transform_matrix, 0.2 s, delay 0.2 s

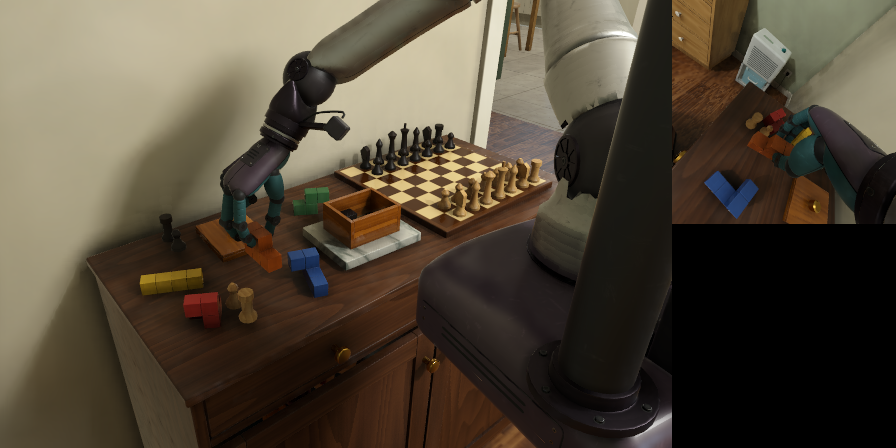R 457 236 116, 0 0 -100, -17 98 0, 19, tips 15 29 124, 24 64 125, 6 64 125, -10 42 56, -22 42 51. Base. Camera -211 449 537, 77 -39 -51, -46 -89 -1
matrix: -0.985 -0.174 -0.001 0.457 -0.174 0.985 -0.004 0.236 0.002 -0.004 -1.000 0.116; gripper: 0.019; thumb: 0.015 0.029 0.124; index: 0.024 0.064 0.125; middle: 0.006 0.064 0.125; ring: -0.010 0.042 0.056; little: -0.022 0.042 0.051
base: 0.000 0.000 0.000

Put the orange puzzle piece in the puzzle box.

matrix: -0.994 0.111 0.000 0.465 0.111 0.994 0.000 0.199 0.000 0.000 -1.000 0.135; gripper: 0.004; thumb: 0.016 0.039 0.122; index: 0.023 0.058 0.123; middle: 0.006 0.058 0.123; ring: -0.011 0.042 0.057; little: -0.021 0.041 0.051
